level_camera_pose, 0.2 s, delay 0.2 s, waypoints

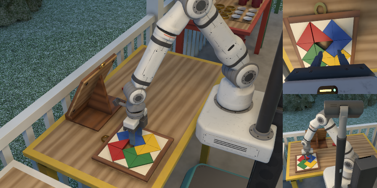R -29 898 913, 0 100 0, 47 0 88, 49. Base. Camera 960, 0 60 80, 100 1 0
R493724478500600500547500588049 B500500500

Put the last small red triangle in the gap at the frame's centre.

R493719488
